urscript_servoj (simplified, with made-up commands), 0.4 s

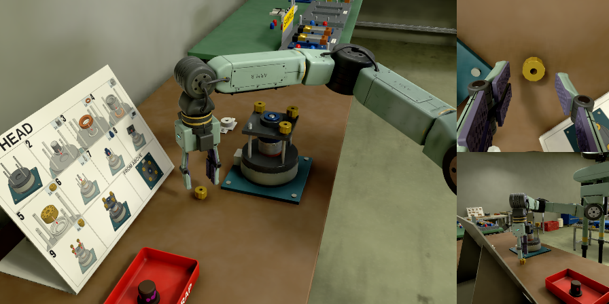R joints 47 97 -85 92 -83 95 89, 773 -9 57, 1 0 -100, 69 72 0, 49. Torso joints 617. Base. Camera 451 714 643, 28 -79 -55, -95 -32 -1
servoj([0.8243, 1.7012, -1.4749, 1.5981, -1.4416, 1.6591, 1.5463])
rq_move(150)
set_torso([0.617])
set_base([0.000, 0.000, 0.0000])

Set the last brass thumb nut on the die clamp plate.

servoj([0.8218, 1.6707, -1.5096, 1.6152, -1.4722, 1.6249, 1.5589])
rq_move(174)
set_base([0.000, 0.000, 0.0001])
